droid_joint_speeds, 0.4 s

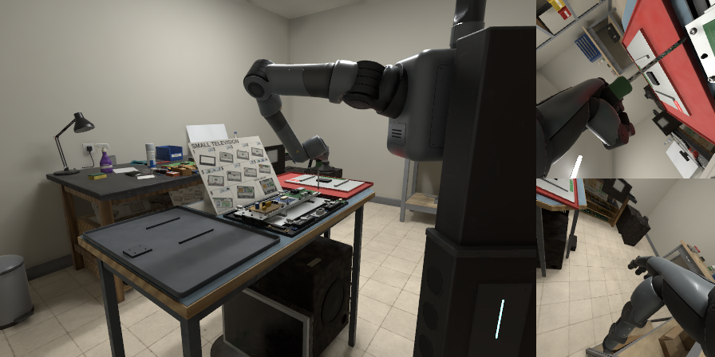R joints 81 120 -104 114 109 -28 -12, 469 -514 183, 0 0 -100, 98 21 0, 96, tips 17 -26 116, 31 121 114, 6 122 115, -20 122 111. L joints 74 86 -116 112 -53 -42 58, 608 280 186, 90 41 -15, -39 91 16, 0, tips 23 -35 94, 25 -43 67, 6 -39 65, -13 -36 59. Torso joints 731. Base. Camera -684 453 370, 98 2 -22, 1 -100 -1

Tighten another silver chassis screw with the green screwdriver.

[0.00, 0.00, 0.00, 0.00, 0.00, 0.00, 0.00, 0.00, 0.000, 0.000, 0.000, 0.000, 0.000, 0.000, 0.000, 0.000, 0.000, 0.000, 0.000, 0.000, -0.04, -0.11, 0.00, 0.16, 0.60, -0.49, -0.40, 1.00, 0.000, 0.000, 0.000, 0.000, 0.000, 0.000, 0.000, 0.000, 0.000, 0.000, 0.000, 0.000, 0.000, 0.000, 0.000, 0.000]
